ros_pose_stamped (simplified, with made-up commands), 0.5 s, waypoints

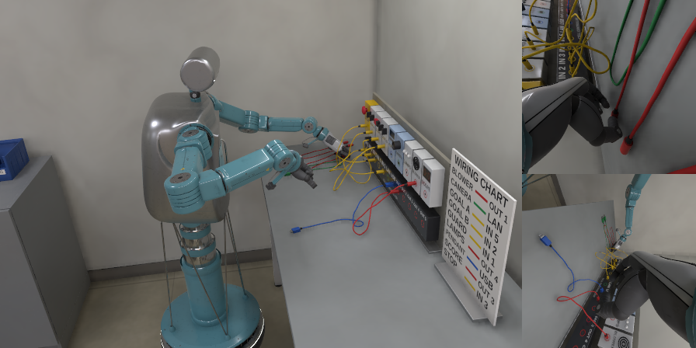R 441 -341 229, 67 0 -74, -1 100 0, 15, tips 17 26 106, 17 68 108, 6 43 74. L 697 303 8, 60 29 -74, -44 90 0, 11, tips 18 -28 106, 18 -66 107, 6 -43 74. Base. Camera 221 -1659 921, 4 90 -44, 99 -8 -9
right_pose: {position: {x: 0.4412, y: -0.3411, z: 0.2286}, orientation: {x: -0.002, y: 0.933, z: 0.002, w: 0.360}}
right_gripper: {position: 0.0146}
right_thumb: {thumb_x: 0.0173, thumb_y: 0.0259, thumb_z: 0.1062}
right_index: {index_x: 0.0172, index_y: 0.0679, index_z: 0.1077}
right_middle: {middle_x: 0.0061, middle_y: 0.0430, middle_z: 0.0738}
left_pose: {position: {x: 0.6969, y: 0.3029, z: 0.0083}, orientation: {x: -0.214, y: 0.909, z: 0.080, w: 0.350}}
left_gripper: {position: 0.0112}
left_thumb: {thumb_x: 0.0177, thumb_y: -0.0282, thumb_z: 0.1065}
left_index: {index_x: 0.0177, index_y: -0.0657, index_z: 0.1075}
left_middle: {middle_x: 0.0060, middle_y: -0.0431, middle_z: 0.0738}
base: {forward: 0.0000, left: 0.0000, turn_left: 0.000}

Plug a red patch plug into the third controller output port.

right_pose: {position: {x: 0.4415, y: -0.3404, z: 0.2280}, orientation: {x: -0.003, y: 0.932, z: 0.000, w: 0.362}}
right_gripper: {position: 0.0155}
right_thumb: {thumb_x: 0.0172, thumb_y: 0.0258, thumb_z: 0.1063}
right_index: {index_x: 0.0174, index_y: 0.0680, index_z: 0.1076}
right_middle: {middle_x: 0.0061, middle_y: 0.0433, middle_z: 0.0732}
left_pose: {position: {x: 0.6984, y: 0.3007, z: -0.0002}, orientation: {x: -0.213, y: 0.909, z: 0.080, w: 0.350}}
left_thumb: {thumb_x: 0.0179, thumb_y: -0.0277, thumb_z: 0.1063}
left_index: {index_x: 0.0174, index_y: -0.0651, index_z: 0.1074}
left_middle: {middle_x: 0.0060, middle_y: -0.0432, middle_z: 0.0731}
base: {forward: -0.0001, left: 0.0001, turn_left: 0.000}
